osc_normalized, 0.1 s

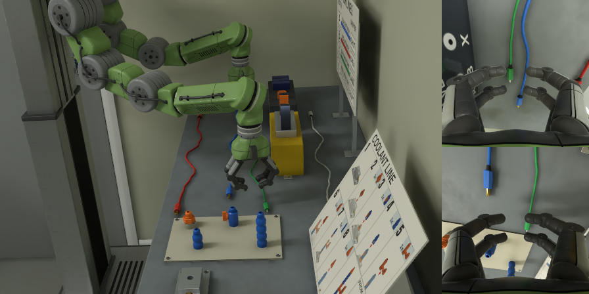R 546 -460 908, -2 1 -100, 98 21 -1, 28, tips 18 -22 131, 18 22 131, -18 22 131, -18 -22 131. L 509 131 900, 0 0 -100, -99 -12 0, 29, tips 18 23 131, 18 -22 131, -18 -22 131, -18 22 131. Base. Camera 593 -1754 1649, -8 90 -43, 100 6 -8

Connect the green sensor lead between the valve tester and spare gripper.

[0.048, 0.000, -0.040, 0.000, 0.001, -0.028, 0.56, 0.000, 0.000, 0.000, 0.000, 0.000, 0.000, 0.000, 0.000, 0.000, 0.000, 0.000, 0.000, 0.008, -0.013, -0.025, 0.000, -0.004, -0.027, 0.56, 0.000, 0.000, 0.000, 0.000, 0.000, 0.000, 0.000, 0.000, 0.000, 0.000, 0.000, 0.000, 0.000, 0.000, 0.000]
